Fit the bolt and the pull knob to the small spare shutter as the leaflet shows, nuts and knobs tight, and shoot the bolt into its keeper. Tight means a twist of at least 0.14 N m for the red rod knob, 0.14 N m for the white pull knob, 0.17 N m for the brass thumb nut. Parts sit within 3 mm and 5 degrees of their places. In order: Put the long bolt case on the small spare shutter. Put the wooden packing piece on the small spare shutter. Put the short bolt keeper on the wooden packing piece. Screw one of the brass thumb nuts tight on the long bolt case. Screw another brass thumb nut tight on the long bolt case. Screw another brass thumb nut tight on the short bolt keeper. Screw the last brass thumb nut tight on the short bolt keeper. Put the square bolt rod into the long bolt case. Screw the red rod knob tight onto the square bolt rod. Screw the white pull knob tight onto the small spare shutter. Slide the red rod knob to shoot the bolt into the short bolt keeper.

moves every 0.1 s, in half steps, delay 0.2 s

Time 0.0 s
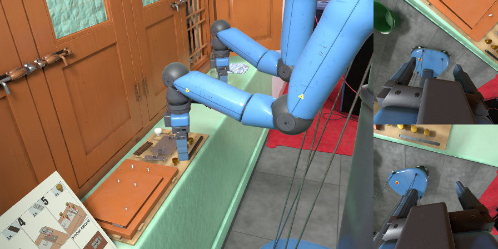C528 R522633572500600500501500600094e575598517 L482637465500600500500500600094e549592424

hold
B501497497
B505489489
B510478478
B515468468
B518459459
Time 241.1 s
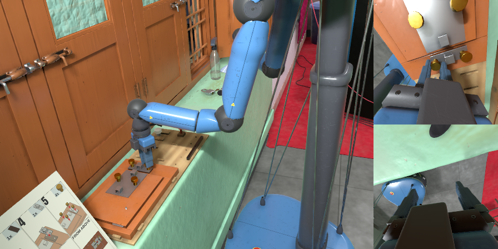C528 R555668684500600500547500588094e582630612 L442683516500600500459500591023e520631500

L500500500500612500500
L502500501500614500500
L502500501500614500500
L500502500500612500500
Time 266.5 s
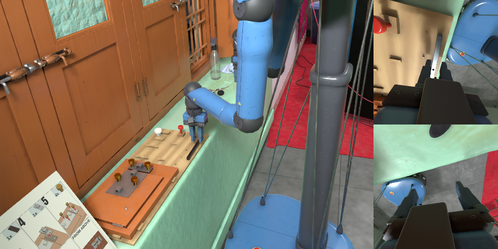C528 R555668684500600500547500588094e582630612 L491691565500600500593500463024e536633500

L497518501502500501500
L498514499
L501508498
L502504501
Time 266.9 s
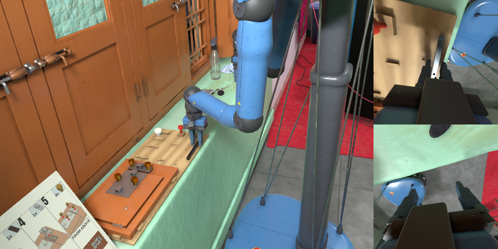C528 R555668684500600500547500588094e582630612 L490695565500600500593500463024e536633500

hold
L500500500
L500500500500500500476
hold
L500498500
hold
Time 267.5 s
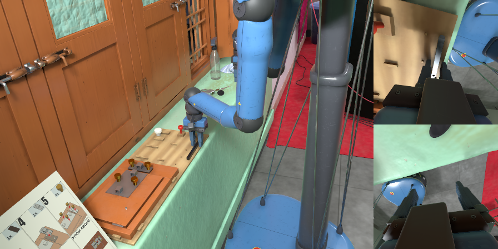C528 R555668684500600500547500588094e582630612 L491696565500600500593500463024e536633500

hold
hold
hold
hold
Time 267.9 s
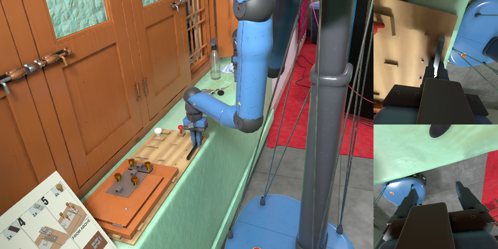C528 R555668684500600500547500588094e582630612 L490696565500600500593500463011e536633500

L501488498
L498474495500498500500
L483464479500488500500
L468458460500476500500
L453460438500462500500
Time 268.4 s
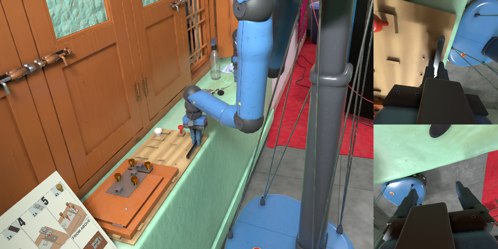C528 R555668684500600500547500588094e582630612 L489691563500600501594500467011e537633499

L441466420498450499500
L436472411498442499500
L433476409497434501500
L431478408497428501500
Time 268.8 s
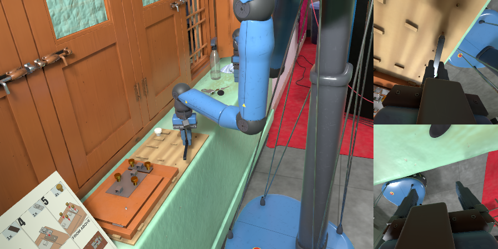C528 R555668684500600500547500588094e582630612 L477684547501600501600499502011e538633496

L428480410497424501500
L428482411497418501500
L430484410498416499500
L430486410498414499500
